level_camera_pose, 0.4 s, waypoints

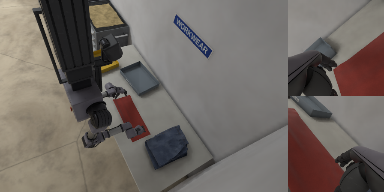R 174 1529 660, 5 100 4, 66 -7 74, 96, tips 15 -10 123, 26 105 124, 5 105 125, -16 105 122, -40 101 104. L 2 1535 1043, 6 100 3, -90 7 -43, 96, tips 15 11 123, 26 -104 125, 5 -105 125, -16 -104 122, -39 -98 105. Base. Camera 2415, 13 81 57, 99 -16 0
R543882415505600504566493574096t500500500i500500500m500500500r500500500l500500500 L500884511506600503410507457096t500500500i500500500m500500500r500500500l500500500 B500500500

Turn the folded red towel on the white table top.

R544888421502600503542497591096t500499500l500501499 L508889509503600501407503462096t500501500i500498500m500498500r500497500l499496498
